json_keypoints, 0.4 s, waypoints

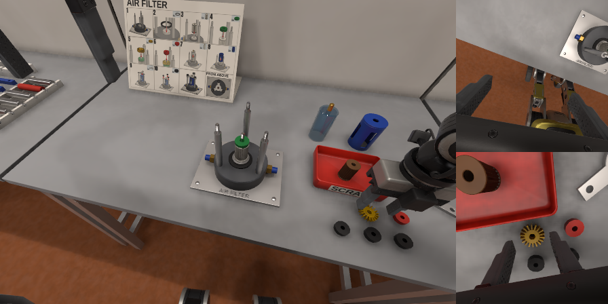R 320 -295 40, 0 0 -100, -14 -99 0, 50. L 332 229 313, 0 0 -100, 0 -100 0, 110. Base. Head 5 50. Camera 117 7 429, 64 6 -77, 9 -100 0
{"right": {"points": [320.0, -295.5, 160.4, 324.9, -260.7, 40.4, 315.1, -330.1, 40.3]}, "left": {"points": [331.6, 229.6, 433.3, 331.5, 164.5, 313.3, 331.6, 294.5, 313.2]}, "base": [0.0, 0.0, 0.000], "head": [0.086, 0.873]}

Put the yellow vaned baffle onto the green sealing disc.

{"right": {"points": [319.7, -295.6, 147.6, 324.8, -261.1, 27.6, 314.9, -330.5, 27.6]}, "left": {"points": [331.4, 229.6, 433.9, 331.4, 164.5, 313.9, 331.4, 294.5, 313.8]}, "head": [0.086, 0.871]}
